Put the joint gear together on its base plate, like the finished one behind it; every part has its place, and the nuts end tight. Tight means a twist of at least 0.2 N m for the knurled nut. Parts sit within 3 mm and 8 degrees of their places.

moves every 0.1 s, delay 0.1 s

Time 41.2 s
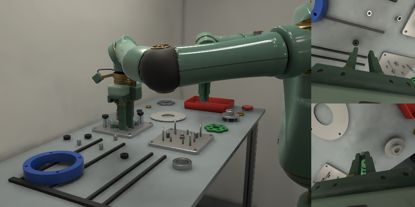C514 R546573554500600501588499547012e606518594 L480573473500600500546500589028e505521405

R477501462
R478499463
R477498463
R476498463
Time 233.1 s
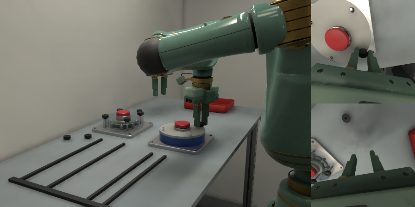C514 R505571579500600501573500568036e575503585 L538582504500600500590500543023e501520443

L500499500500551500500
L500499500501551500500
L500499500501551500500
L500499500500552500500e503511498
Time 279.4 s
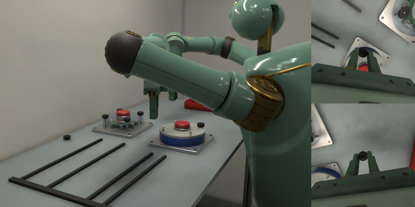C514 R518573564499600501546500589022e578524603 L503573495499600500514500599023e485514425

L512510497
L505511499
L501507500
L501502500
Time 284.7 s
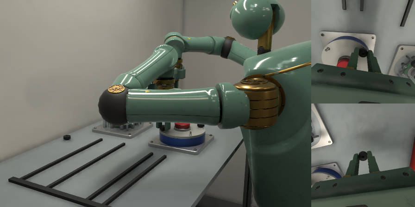C514 R518573564499600501546500589022e579524603 L507581495499600499420500560024e479546431

hold
L501499499
L501499499500493500500
L501499500500481500500
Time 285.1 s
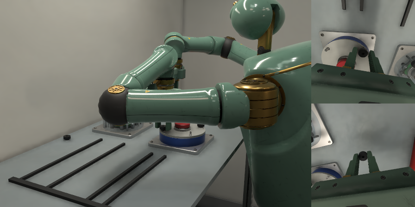C514 R518573564499600501546500589022e579524603 L507581495499600499420500560031e479546431

L501499500500468500500
L500499499500457500500
L500500499500451500500
L501500500500448500500
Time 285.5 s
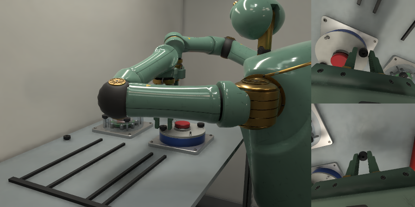C514 R518573564499600501546500589022e579524603 L507581495500600499401500512031e479539429

L501499500500448501500
L501499500500448501500
L501499499501448500500
L500499499501448500500
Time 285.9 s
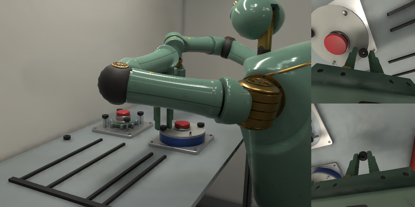C514 R518573564499600501546500589022e579524603 L507581495500600499421499439031e481529427

L500499499500449501500
L501499500500449500500
L502499500500449500500
L501499500500449500500
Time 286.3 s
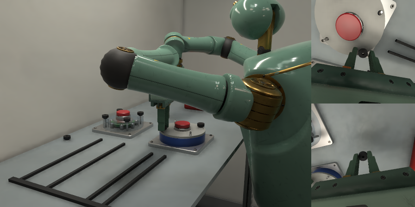C514 R518573564499600501546500589022e579524603 L507581494500600500485500401031e483521427

L500499500500448500500
L500499500500449500500
L500500499500449501500
L500499499500449501500
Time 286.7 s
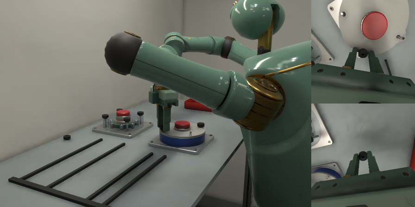C514 R518573564499600501546500589022e579524603 L507581494500600500558500418031e486512427

L501499500500448500500
L501499500500449500500
L500499500500449500500
L500499500500448500500
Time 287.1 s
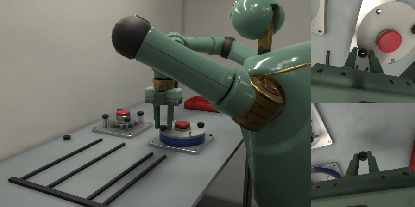C514 R518573564499600501546500589022e579524603 L507581494500600500598500481031e491504428

L501499500500448500500e509486503
L501499499500449501500e503496501
L500499499500449501500e500499499
L500500499500449500500e499501499
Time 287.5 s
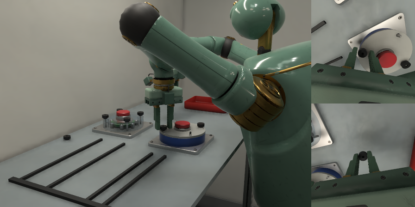C514 R518573564499600501546500589022e579524603 L507581494499600499583501555031e493500429

L501500500501449500500e500500499
L500500500500449500500e500500499
L500499499500453500500e500499500
Re499502500 L501499499500462500500e500499500
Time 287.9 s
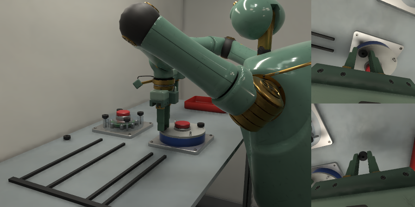C514 R518573564499600501546500589022e579524603 L507581495500600499523501597031e493500429

L501499499500474501500
hold
L501499500500497500500
hold
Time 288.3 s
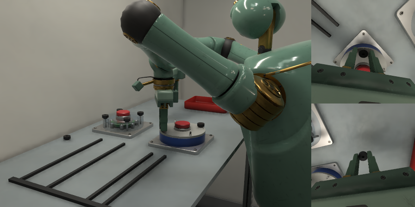C514 R518573564499600501546500589022e578524603 L507581495499600499491501600031e494499429

hold
L500500500500501500469
hold
hold
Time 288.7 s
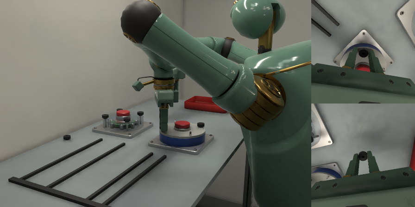C514 R518573564499600501546500589022e578524603 L507581495500600499491501600023e494499429

hold
L501499499500507500500
L501499499500519500500
L501499499500532500500
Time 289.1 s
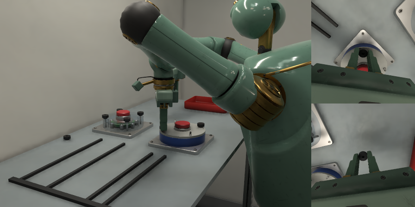C514 R518573564499600501546500589022e578524603 L507581495500600499504501600022e493500429

L500499499500543500500
L500499499500549499500
L500499500500552499500
L500499500500551500500
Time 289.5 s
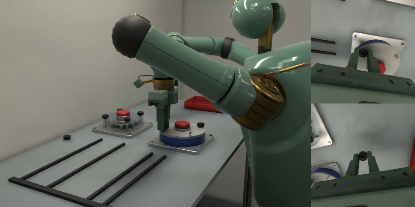C514 R518573564499600501546500589022e578524603 L507581494500600499567501574022e488509427

L501500500500551500500
L501500500500552500500
L501500500500552499500
L501500500500552499500
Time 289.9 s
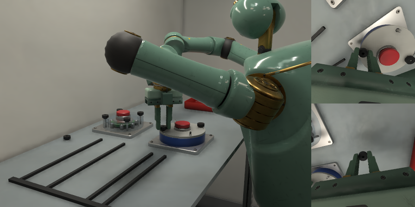C514 R518573564499600501546500589022e578524603 L507581494500600499600500507022e484517427

L501500499500551499500
L501500500500552499500
L501500500500551499500
L501500500500551499500e494524502
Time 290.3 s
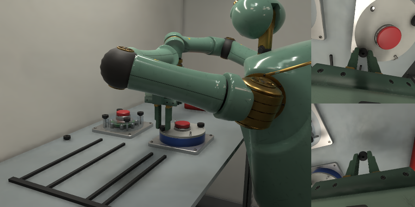C514 R518573564499600501546500589022e578524603 L507581494500600499577499436022e482526427

L501500500500552500500
L501500500501552500500
L501500500500552499500
L502499500500552499500
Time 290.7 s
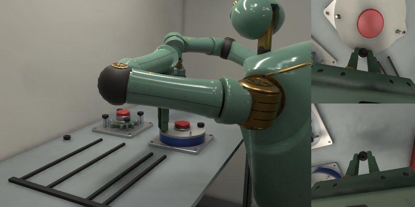C514 R518573564499600501546500589022e578525603 L506581494500600499510499400022e480535428

L502499500500551500500
L502499500500552500500e499523505
L502499499500552499500
L502500499500552499500
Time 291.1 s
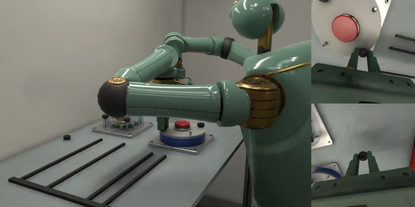C514 R518573564499600501546500589022e579524603 L506581495500600499438499422022e479544430

L501500499500551499500e500509502
L501500499500551499500e500503500
L501500499500552499500e500501499
L501500499500552499500e500500499
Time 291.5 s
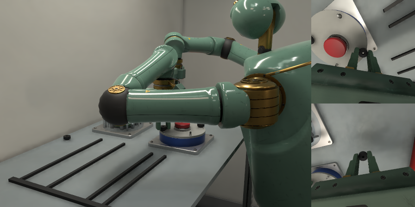C514 R518573564499600501546500589022e578524603 L507581495499600499401499487022e480546431

L501500499500551499500e500499499
L501500499500547500500e500500500
L501500499500539500500
L501500499499526500500e500503501
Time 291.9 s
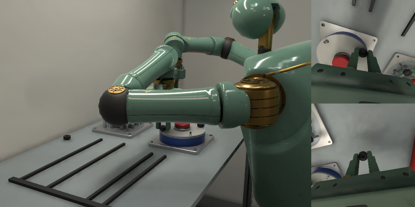C514 R518573564499600501546500589022e578525603 L507581495499600500414500552022e479547431

L501500499500512500500
hold
hold
hold
L501500499499499500514
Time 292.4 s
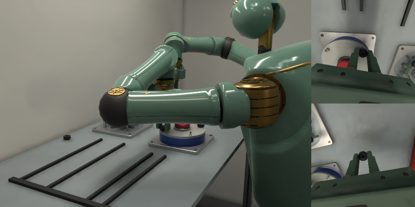C514 R518573564499600501546500589022e578524603 L507581495499600500421500561022e480547431

L501500499499499500509
hold
hold
L500499500501493500500
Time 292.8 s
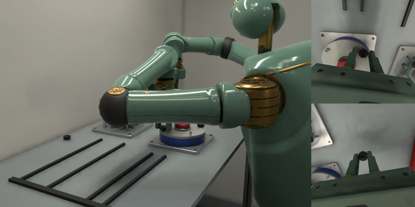C514 R518573564499600501546500589022e578524603 L507581495499600499420500560031e480547431

L500499500501481500500
L501499500500468500500
L501499500500457500500
L501499500500450500500
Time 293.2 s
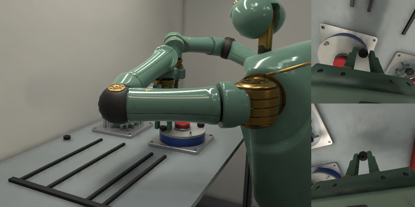C514 R518573564499600501546500589022e578524603 L507581495500600499405500530031e479542430

L500499499500448500500
L500499499500449500500
L500499499500448501500
L501499500500448501500
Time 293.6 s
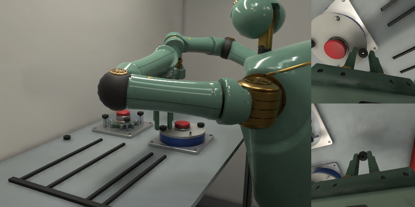C514 R518573564499600501546500589022e578524603 L507581495500600499410500455031e480533428

L501499500500449501500
L501499500500449500500
L500499500501449500500
L500499500501449500500
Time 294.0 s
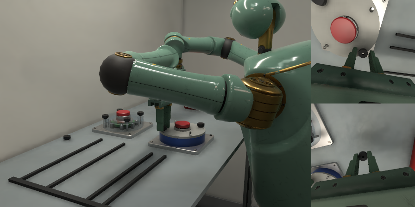C514 R518573564499600501546500589022e578524603 L506581495500600499467499406031e482524427

L501499499500449501500
L501499499500449500500
L501499500500449500500
L500500500500449500500
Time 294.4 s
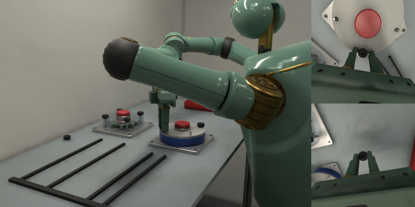C514 R518573564499600501546500589022e578524603 L507581494500600500542500409031e485515427

L501500500500449500500
L501499500500449500500
L501499499500449500500
L500499499500448500500
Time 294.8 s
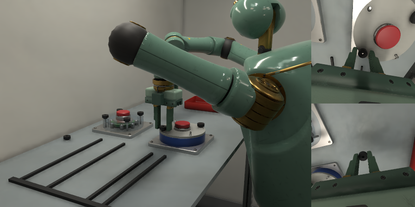C514 R518573564499600501546500589022e578524603 L507581494500600500593500463031e489507427

L500499500500448500500
L500499500500448501500e511483504
L501499500500449501500e507489503
L501499500500449500500e502497501
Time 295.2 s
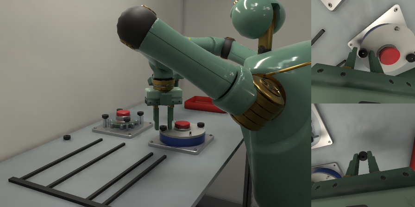C514 R518573564499600501546500589022e578525603 L507582494499600500592501539031e493500429

L500499499500449500500e500501499
L500500499500448500500e499502499
L500499500500449500500e501499500
L501499500500453500500e500499500
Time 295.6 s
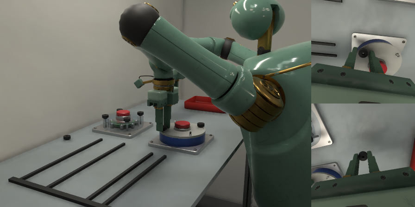C514 R518573564499600501546500589022e578525603 L507581494500600499540501592031e493500429

L501500499500461501500e498503499
L501500499500475501500
L500500500500489500500
hold
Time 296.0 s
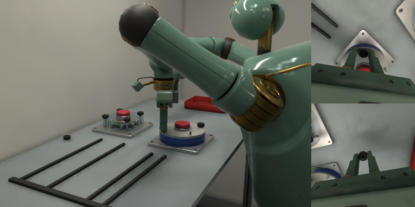C514 R518573564499600501546500589022e578525603 L507582494499600499492501600031e493500429

L501499499
L501499499500500500469
hold
hold
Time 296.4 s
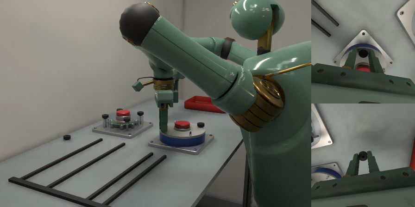C514 R518573564499600501546500589022e578525603 L507581495500600499491501600023e493500429

hold
L501500500500507500500
L500500500500519500500
L500500500500532500500
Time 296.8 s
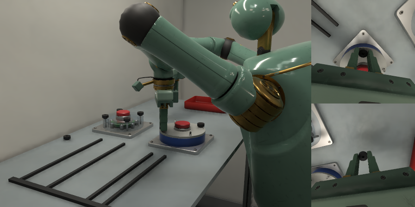C514 R518573564499600501546500589022e578525603 L507581495499600499498501600023e492501429

L501500499500544500500
L501500499500550499500
L500500499500551499500
L500500499500552500500
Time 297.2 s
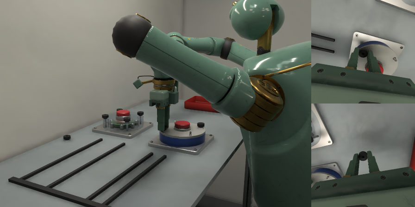C514 R518573564499600501546500589022e578525603 L507581494500600499559501580023e487510427

L501500500500552500500
L501500500500552500500
L501500499500551499500
L501500499500551499500
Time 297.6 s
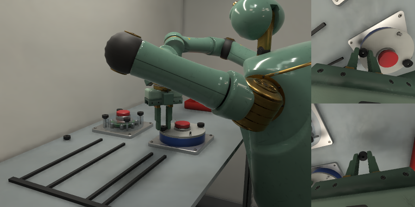C514 R518573564499600501546500589022e578525603 L507581494500600500599500516023e484518427

L501500500500551500500
L501500500500551500500
L501500500500551499500
L501500500500552499500e495524502
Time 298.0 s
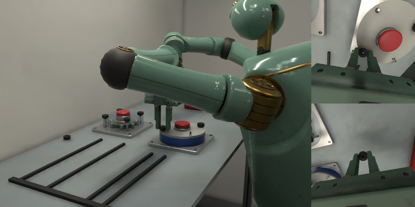C514 R518573564499600501546500589022e578525603 L507581494500600500583500443023e481527427

L501500500500552500500
L501500500500551500500
L501500500500552499500
L502500500500552499500
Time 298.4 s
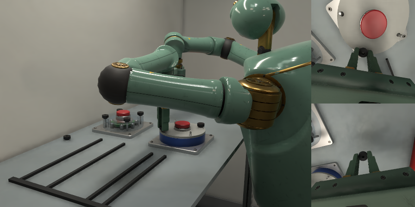C514 R518573564499600501546500589022e578525603 L506581494500600499520499402023e480536428

L502500500500551500500e499524505
L502500499500551500500
L502501499500552499500
L501501499500551499500e499515503
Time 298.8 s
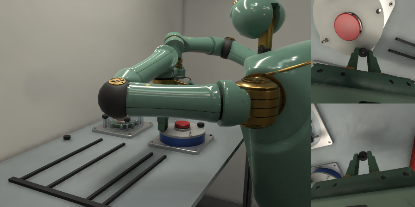C514 R518573564499600501546500589022e579524603 L506581495500600499446499416022e480545430

L501501499500552499500e499508501
L501501499500552499500e500504501
L501501499500552500500e500502500
L501501499500552500500e500500499
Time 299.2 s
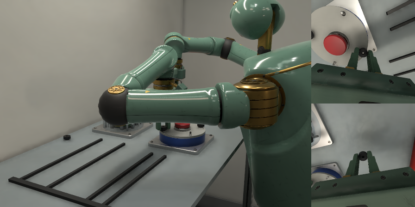C514 R518573564499600501546500589022e578525603 L507581495500600499403500477022e479547431

L501501499500551500500e500501500
L501501498499547500500e500501500
L501501498499539499500
L501501499499525499500
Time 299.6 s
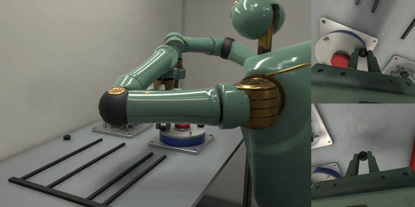C514 R518573564499600501546500589022e578525603 L507581495499600499412500547022e479548431

L501501499500511500500
hold
hold
L501501499499500500515
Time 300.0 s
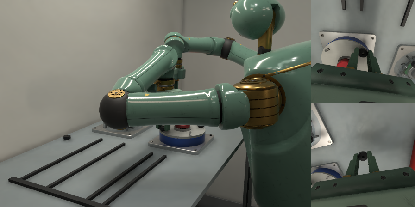C514 R518573564499600501546500589022e578525603 L507581495499600500420500561022e479549431

L501501499499500500509
L501500499500499500500
hold
L501499500500497500500
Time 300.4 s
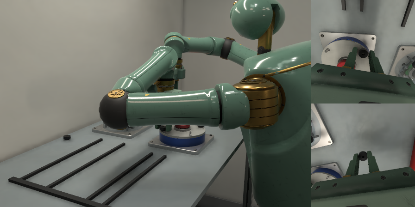C514 R518573564499600501546500589022e578525603 L507582495499600499420500560031e479549431

L501499500500487500500
L501499500500475500500
L500499500500462500500
L500499500500453500500
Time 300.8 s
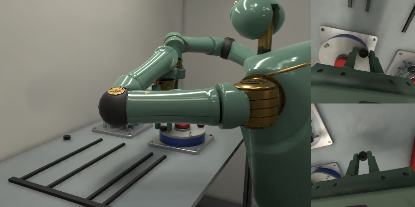C514 R518573564499600501546500589022e578525603 L507582495500600499407500538031e479544430

L500499500500450501500
L500499499500449501500
L500499499501448500500
L500499499501449500500
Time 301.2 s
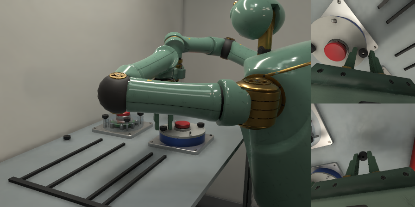C514 R518573564499600501546500589022e578525603 L507582495500600499407499464031e480535428

L501499500500449500500
L501499501500449501500
L501499500500449501500
L501499499500449500500
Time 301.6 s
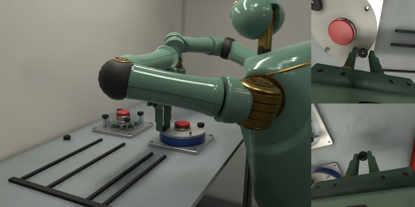C514 R518573564499600501546500589022e578525603 L506582495500600499458499409031e481526427

L501499500500449500500
L500500500500448500500
L500499500500448500500
L501499499500448501500
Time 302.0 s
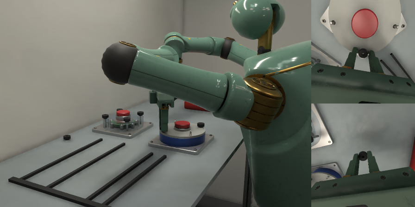C514 R518573564499600501546500589022e578525603 L507582494501600499532499405031e484518427

L501499499500448501500
L501499500500448500500
L500499500500449500500
L500499500500450500500
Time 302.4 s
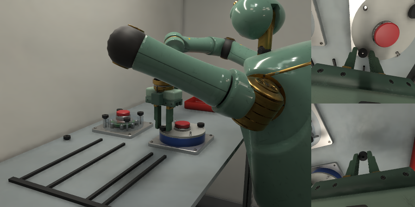C514 R518573564499600501546500589022e578525603 L507582494500600500589500455031e488509427

L501499499500449500500
L501499499500448501500
L501499499500449501500
L501499500500448500500e506491501
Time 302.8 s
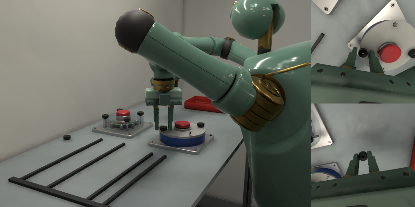C514 R518573564499600501546500589022e578525603 L507582494500600499596501529031e493500429

L500499500501448500500e500500499
L500500499500449500500e498502499
L500500499500449501500e498502499
L501500500500450501500e499502500
